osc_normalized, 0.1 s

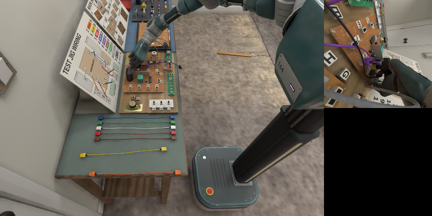R 585 -424 821, 67 1 -74, 4 100 6, 3, tips 12 34 124, 16 59 125, 6 45 63, -10 43 56, -22 42 51. Base. Camera 455 369 1550, -3 -57 -82, -100 3 1

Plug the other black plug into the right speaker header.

[-0.003, 0.002, 0.001, 0.014, 0.005, -0.004, 1.00, 0.000, 0.000, 0.000, 0.000, 0.000, 0.000, 0.000, 0.000, 0.000, 0.000, 0.000, 0.000, 0.000, 0.000, 0.000, 0.000, 0.000, 0.000]
